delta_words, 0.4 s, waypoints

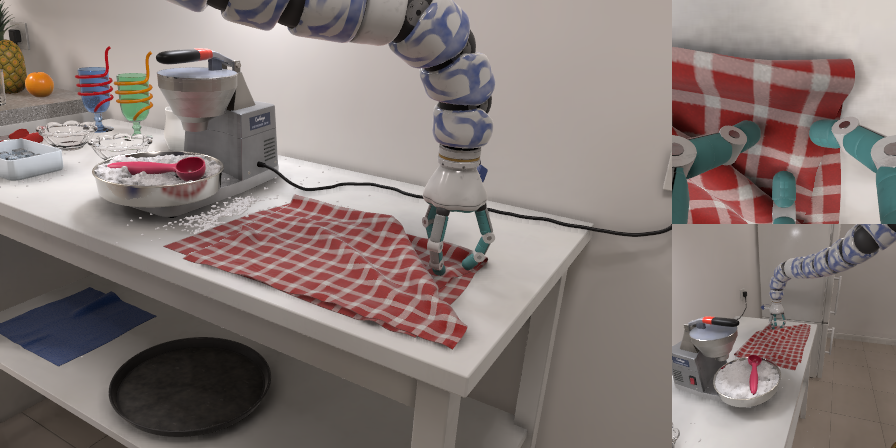R 183 389 867, 0 100 1, 44 1 -90, 41, tips 0 -28 147, 25 15 146, -24 14 147. Camera 406, 1 36 93, 100 -3 0

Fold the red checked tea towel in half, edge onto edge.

R right 0 close 15t500509500i494497500m507496500
